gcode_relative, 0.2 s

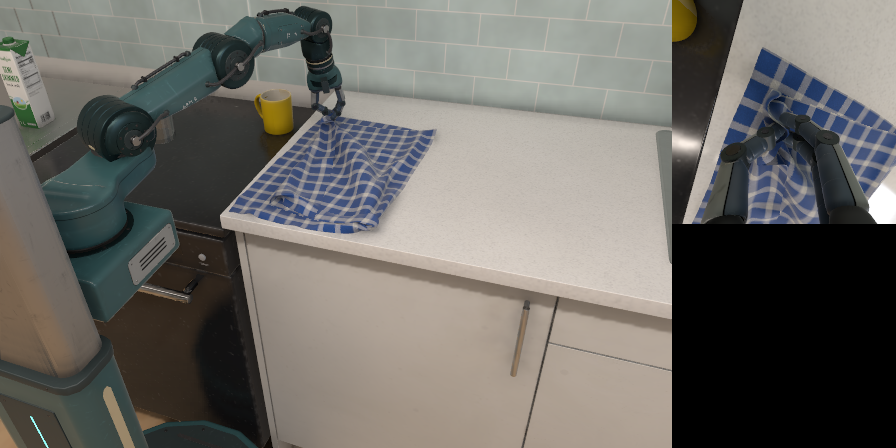R 679 -177 101, 23 -7 -97, 42 -89 16, 0, tips 0 -6 120, 10 2 123, -10 0 122. Camera -503 -665 699, 75 31 -58, 36 -93 -4

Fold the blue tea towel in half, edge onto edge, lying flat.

G91 G1 X1.5 Y1.4 Z-9.8 A1.6 B-0.2 C-7.0 S0.0
